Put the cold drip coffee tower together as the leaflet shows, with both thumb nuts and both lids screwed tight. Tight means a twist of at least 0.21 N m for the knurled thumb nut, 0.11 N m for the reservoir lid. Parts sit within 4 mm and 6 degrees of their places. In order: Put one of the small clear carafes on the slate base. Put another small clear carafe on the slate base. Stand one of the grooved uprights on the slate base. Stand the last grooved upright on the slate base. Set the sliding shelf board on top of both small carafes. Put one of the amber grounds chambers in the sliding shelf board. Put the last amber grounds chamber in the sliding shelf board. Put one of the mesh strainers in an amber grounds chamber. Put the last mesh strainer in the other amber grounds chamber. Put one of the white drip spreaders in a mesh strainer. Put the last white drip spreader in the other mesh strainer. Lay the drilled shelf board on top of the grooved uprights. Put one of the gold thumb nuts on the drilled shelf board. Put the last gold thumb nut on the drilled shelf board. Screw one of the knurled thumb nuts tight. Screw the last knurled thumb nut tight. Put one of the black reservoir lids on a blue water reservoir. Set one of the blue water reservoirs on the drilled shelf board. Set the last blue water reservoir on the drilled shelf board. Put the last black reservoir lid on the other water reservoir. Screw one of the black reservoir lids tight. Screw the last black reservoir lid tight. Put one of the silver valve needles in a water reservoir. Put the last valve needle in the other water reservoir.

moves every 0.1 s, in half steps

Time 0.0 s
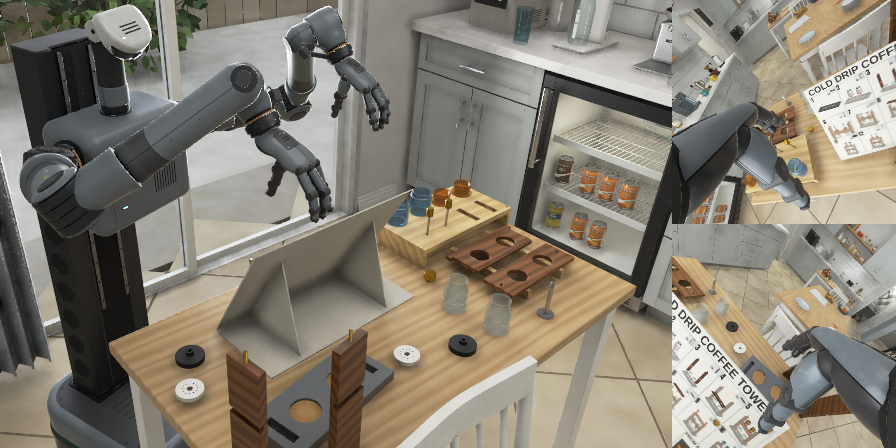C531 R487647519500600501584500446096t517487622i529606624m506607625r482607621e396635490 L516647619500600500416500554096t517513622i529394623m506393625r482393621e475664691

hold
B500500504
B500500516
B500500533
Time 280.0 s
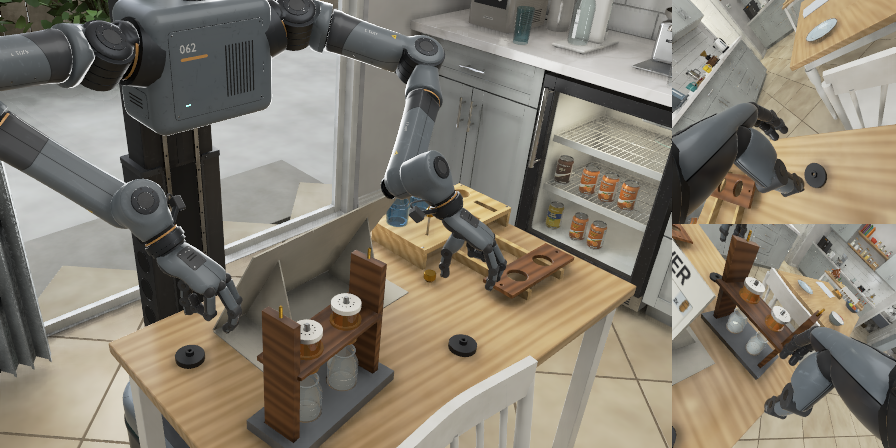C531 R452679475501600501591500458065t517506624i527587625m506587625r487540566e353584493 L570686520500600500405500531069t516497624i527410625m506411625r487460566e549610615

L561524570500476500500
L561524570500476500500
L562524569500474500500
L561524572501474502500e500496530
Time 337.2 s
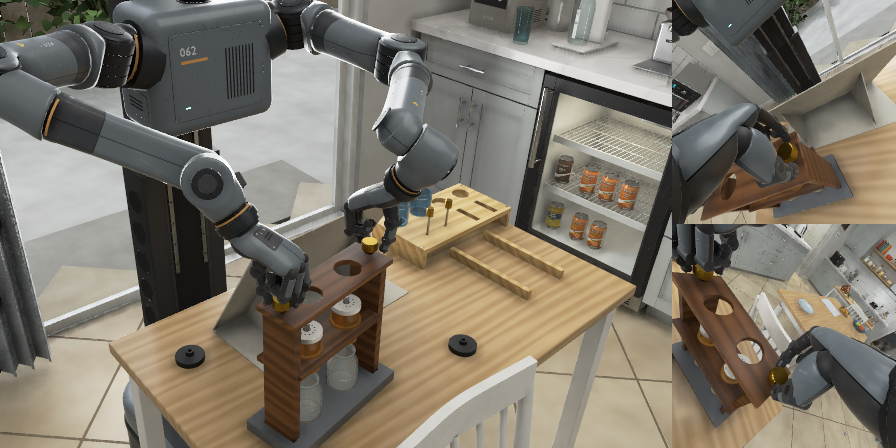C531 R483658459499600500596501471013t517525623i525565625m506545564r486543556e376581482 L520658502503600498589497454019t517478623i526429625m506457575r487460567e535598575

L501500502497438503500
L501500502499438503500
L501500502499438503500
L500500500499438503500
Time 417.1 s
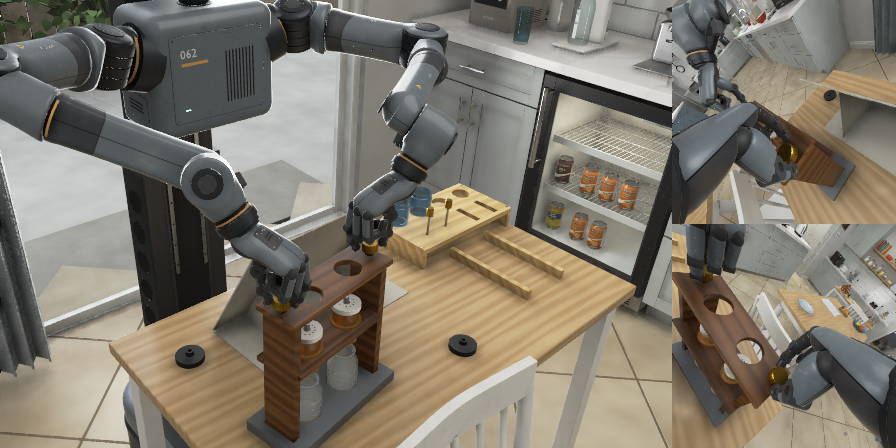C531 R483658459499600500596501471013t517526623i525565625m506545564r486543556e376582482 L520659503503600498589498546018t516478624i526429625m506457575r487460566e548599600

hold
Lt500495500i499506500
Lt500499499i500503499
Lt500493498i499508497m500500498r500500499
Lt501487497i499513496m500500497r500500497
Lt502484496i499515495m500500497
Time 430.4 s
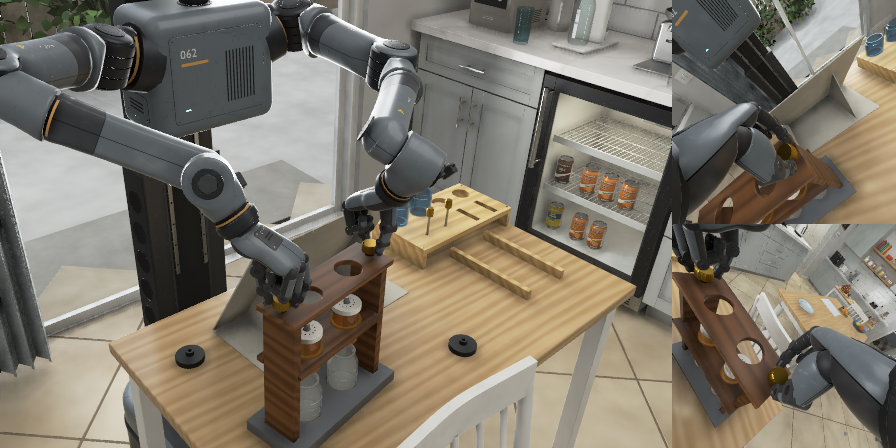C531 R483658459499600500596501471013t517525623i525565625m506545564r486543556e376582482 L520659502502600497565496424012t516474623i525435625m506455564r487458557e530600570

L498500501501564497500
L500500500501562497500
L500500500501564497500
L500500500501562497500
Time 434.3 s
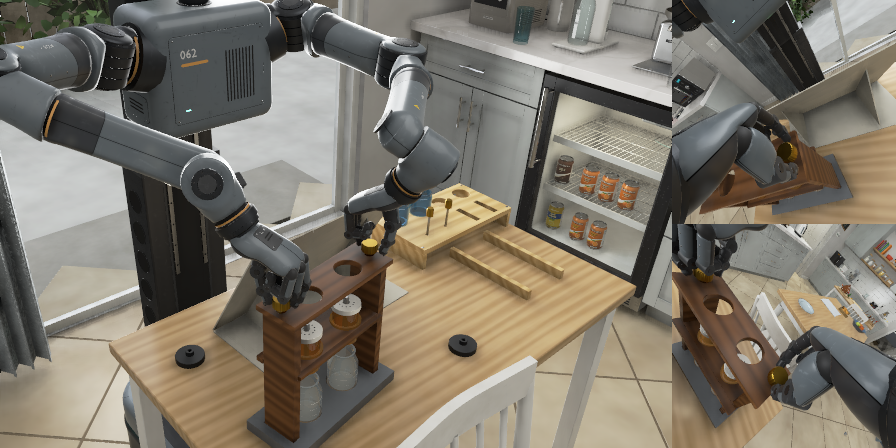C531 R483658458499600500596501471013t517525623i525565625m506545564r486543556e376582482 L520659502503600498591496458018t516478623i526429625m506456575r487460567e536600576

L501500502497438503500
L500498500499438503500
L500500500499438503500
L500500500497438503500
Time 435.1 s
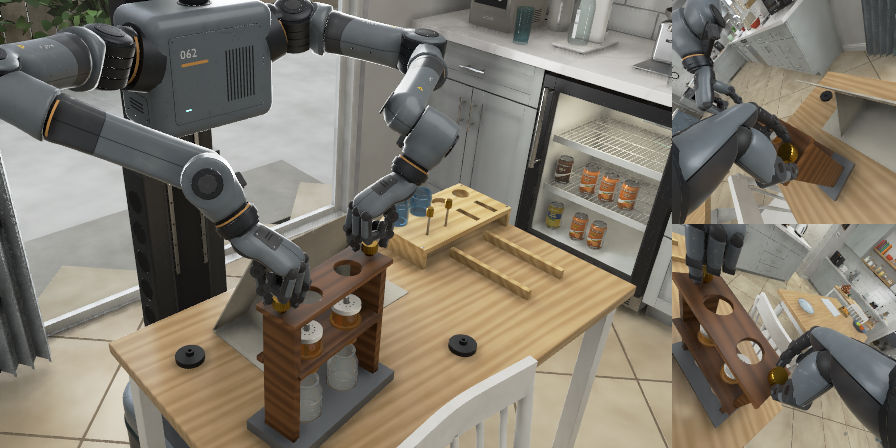C531 R483658459499600500596501471013t517526623i525565625m506545564r486543556e376582482 L520659503503600498590499544018t516478623i526429625m506456575r487460567e548601599

L500500500
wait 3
L500500500
hold
hold
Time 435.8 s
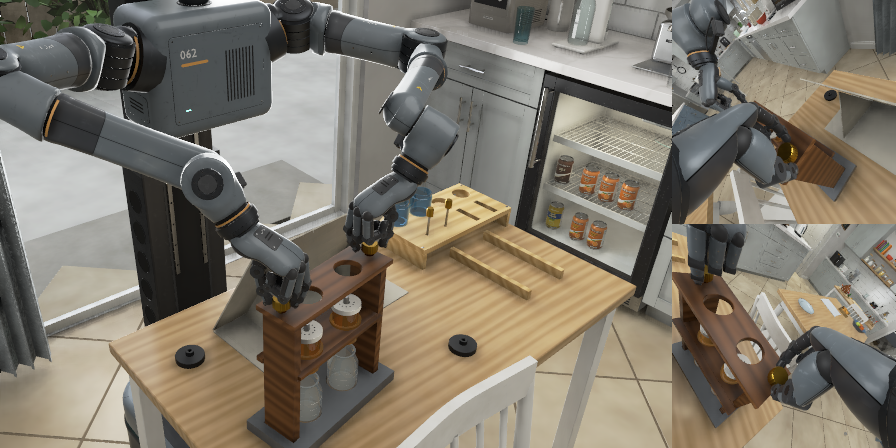C531 R483658459499600500596501471013t517525623i525565625m506545564r486543556e376582482 L520659503502600497589499546018t516478623i526429625m506456575r487460567e548601600

Lt500496501i499506500
hold
Lt500495500i499506500
Li500500499
Lt501494498i500507498m500500499r500500499
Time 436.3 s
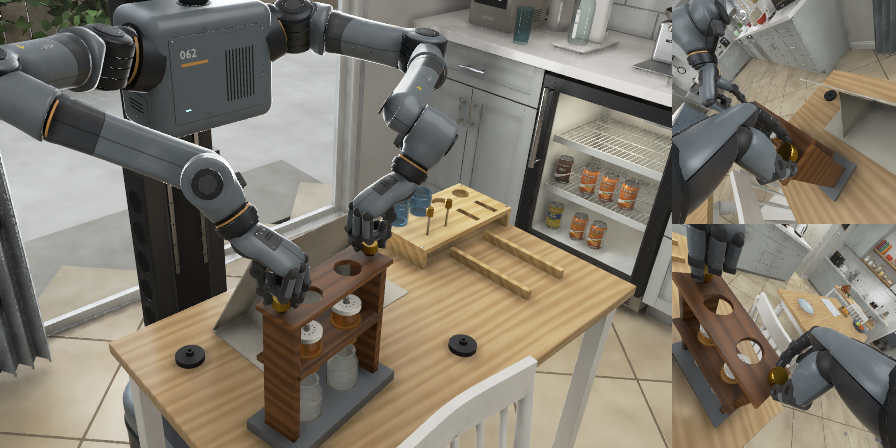C531 R483658458499600500596501471013t517525623i525565625m506545564r486543556e376582482 L520659503502600497589499546014t516475624i525433625m506456575r487460567e548601600

Lt501488497i499513496m500500497r500500497
Lt502484496i499518495
Lm500500497r500500497
Lm500500497r500500497
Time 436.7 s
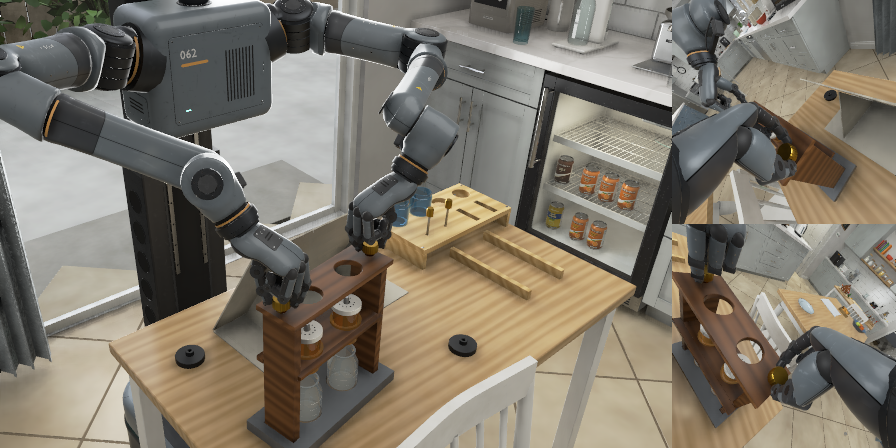C531 R483658459499600500596501471013t517526623i525565625m506545564r486543556e376582482 L520659503502600497589499546011t516474623i525435625m506456571r487460563e548601600

Lm500500497r500500497
Lm500500497r500500497
hold
Lm500500497r500499497
hold
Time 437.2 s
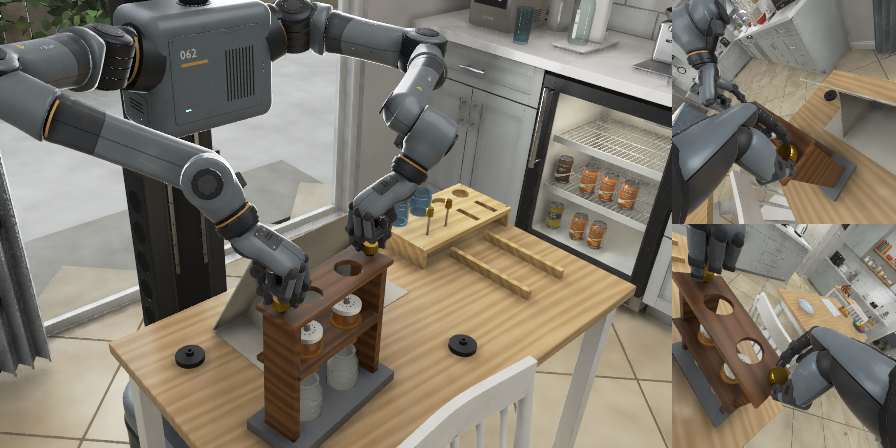C531 R483658459499600500596501471013t517526623i525565625m506545564r486543556e376582482 L520659503502600497589499546012t516474623i525435625m506456567r487460559e548601600

Lm500500497r500499498
hold
Lm500499498r500499499
hold
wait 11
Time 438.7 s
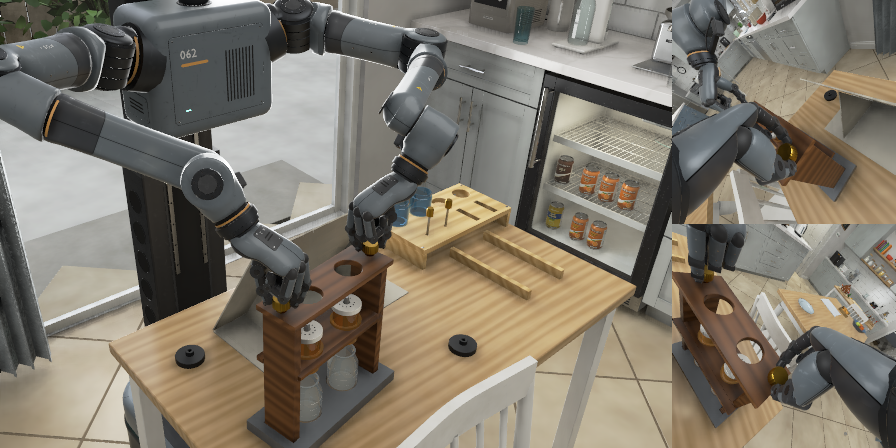C531 R483658459499600500596501471013t517526623i525565625m506545564r486543556e376582482 L520659503502600497589499546012t516474623i525435625m506455564r487458557e548601600

L500500500500514500500
L500500500501542497500
L502500499501562497500
L501500497502568499500
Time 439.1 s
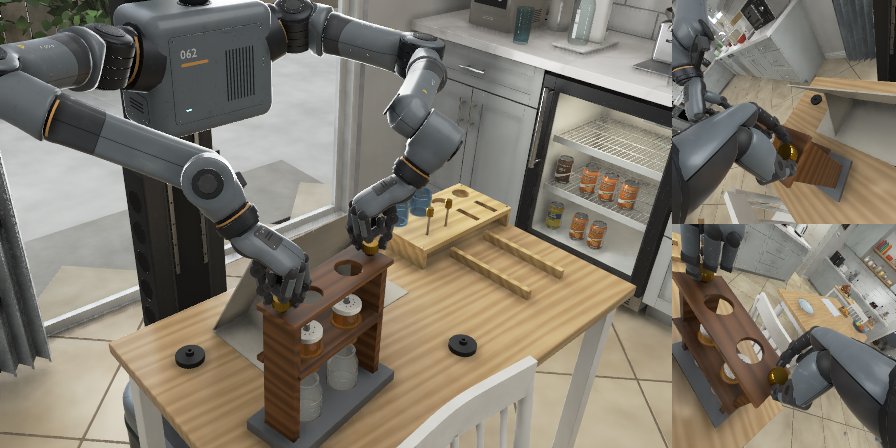C531 R483658459499600500596501471013t517525623i525565625m506545564r486543556e376582482 L520659503503600497598498522012t516474624i525435625m506455564r487458557e546603594

L499500498503572497500
L498500501503574497500
L500500500501576497500
L500500500501576497500
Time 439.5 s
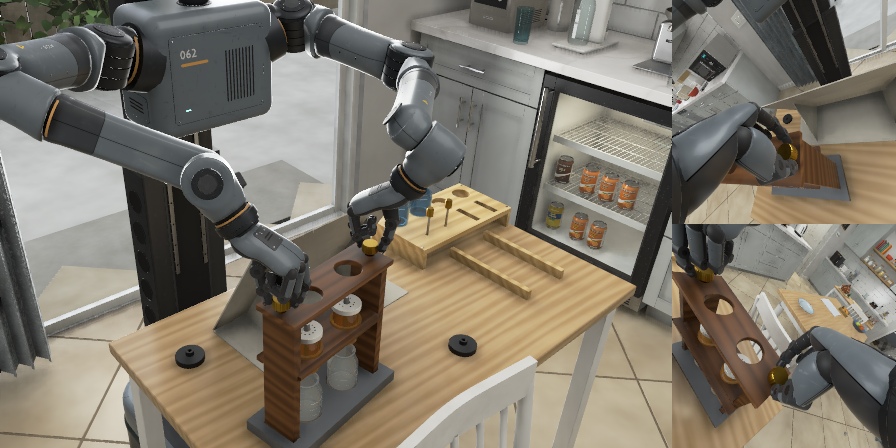C531 R483658458499600500596501471013t517525623i525565625m506545564r486543556e376582482 L520659502502600497595497468012t517474624i525435625m506455564r487458557e538604580

L500500500503576497500
L500500500503574497500t500485496r500499499
L497500499501566497500
L497498499501562496500
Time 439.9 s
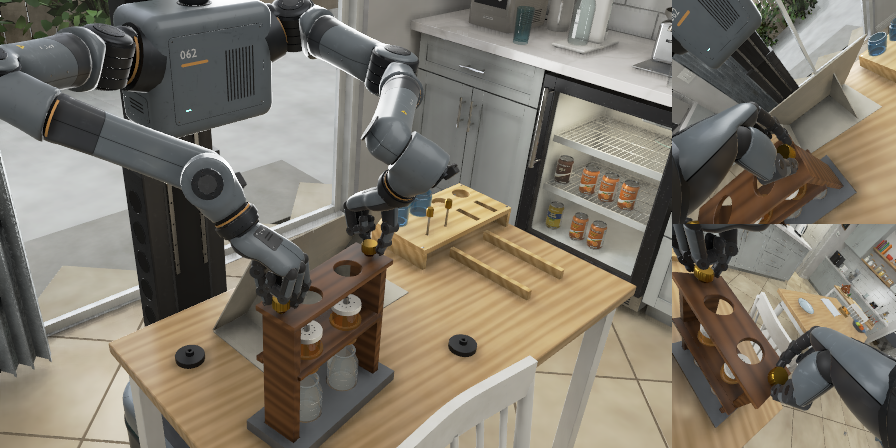C531 R483658458499600500596501471013t516525623i525565625m506545564r486543556e376582482 L520659503501600497566497425009t519472623i525436625m506455564r486457556e529603570

L497498499501560496500t497487496
L497500499501484502500
L495500498499460503500t497487496i499513495
Rt506516496 Lt501488497
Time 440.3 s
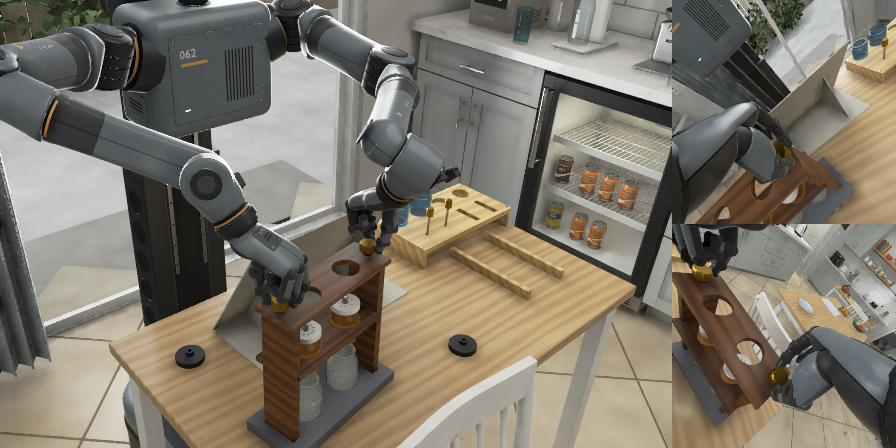C531 R483658458499600500596501471013t516525623i525564625m506545564r486543556e376582482 L521659503502600498563497422004t515468622i525440624m506455564r486457556e529603569

hold
hold
L497500499500500500500i499512496r500500501
Lt502495498i500505498m500501503r500501503
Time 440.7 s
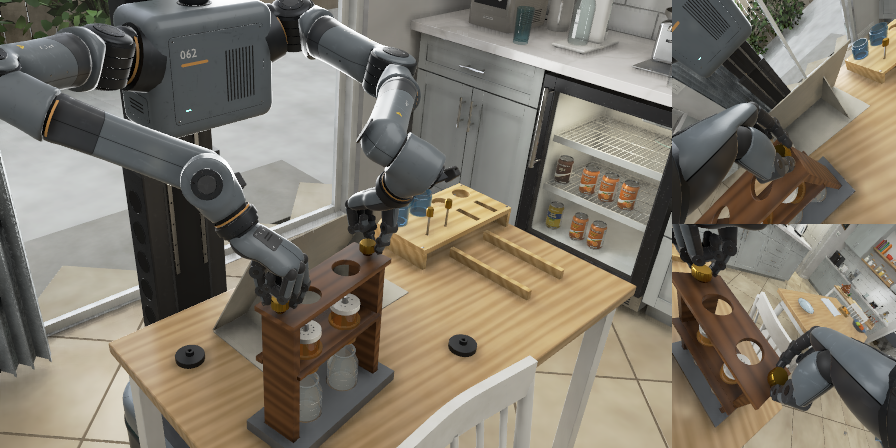C531 R483658458499600500596501471014t517524623i525564625m506545564r486543556e376582482 L521659503502600498563497422004t516468623i525440624m506455564r486457556e529603570

L497500499t501505500i501495500m500500506r500501506
Lt500510501i501489501m500501510r500502507
Lt500511501i501489501r500501505
Lt500507501i501491501m500500505r500501505
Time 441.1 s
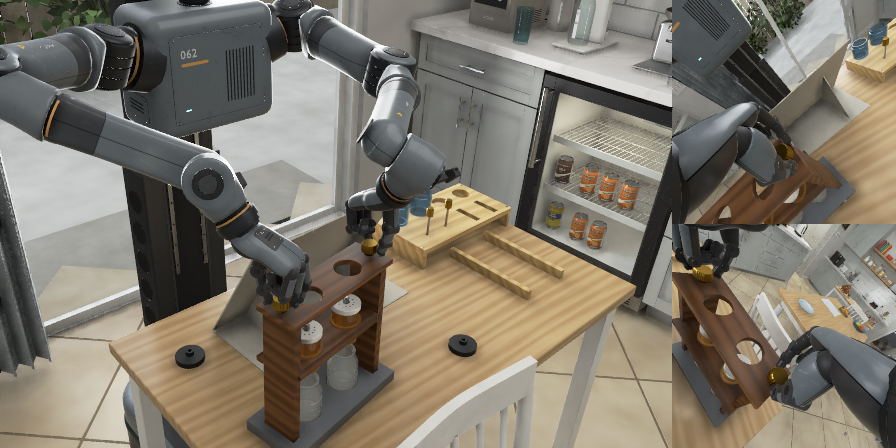C531 R483658458499600500596501471014t518525623i525564625m506545564r486543556e376582482 L521659503501600497563497422016t517476623i526431625m506456573r487459563e529603569

Rt503516496 Li500498500
Lr500501502
L501500502
L501500502t500499500
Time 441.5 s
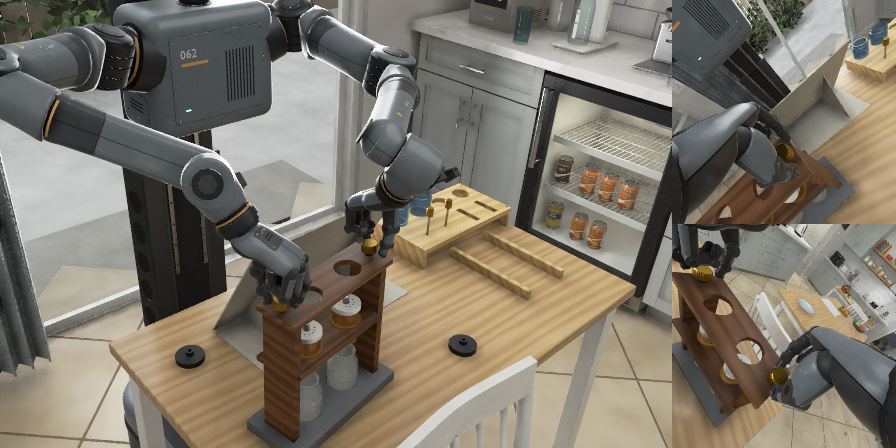C531 R483658458499600500596501471013t518525623i525565625m506545564r486543556e376582482 L521659503502600497563497422020t517479624i526429625m506456575r487460566e529603569

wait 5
Rt502516496
hold
hold
L497500499500492500500
L497500499500470500500
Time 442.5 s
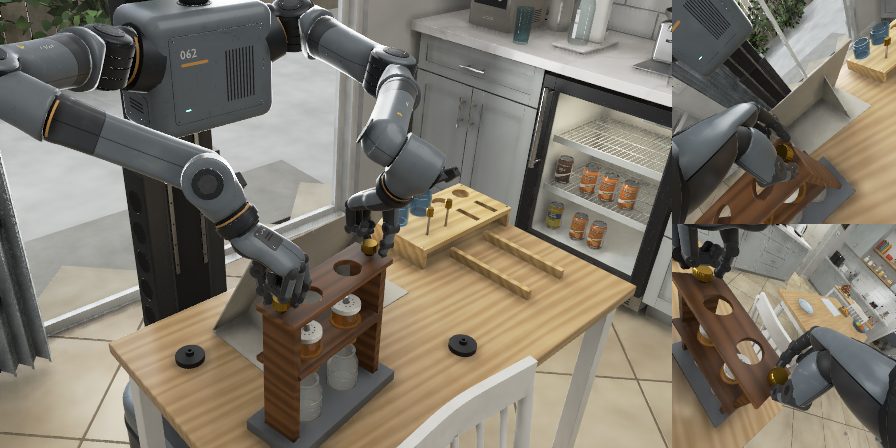C531 R483658458499600500596501471013t518525623i525565625m506545564r486543556e376582482 L521659503502600497565497424019t517478624i526429625m506456575r487460566e529604570

L499500498498448501500
L499498498498438501500
L500498500499438503500
L500498500497438503500
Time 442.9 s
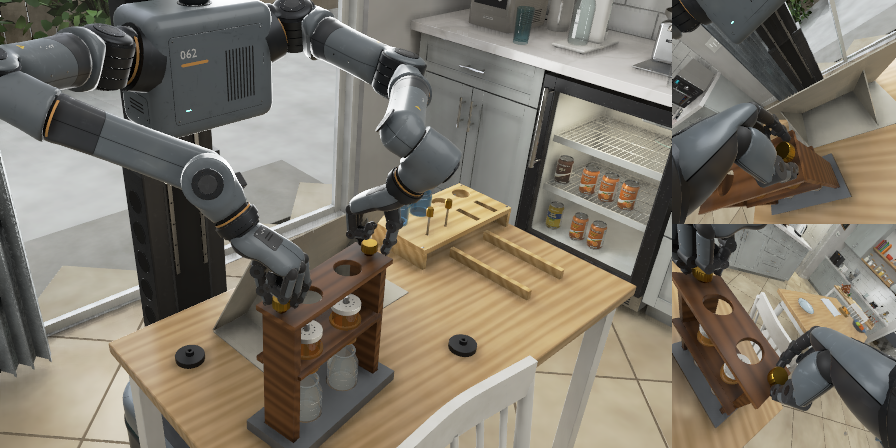C531 R483658458499600500596501471013t517525623i525565625m506545564r486543556e376582482 L521659503502600498590497457019t517478624i526429625m506456575r487460566e535606577

L500500500497446503500
L500500500499470503500
hold
L497500499
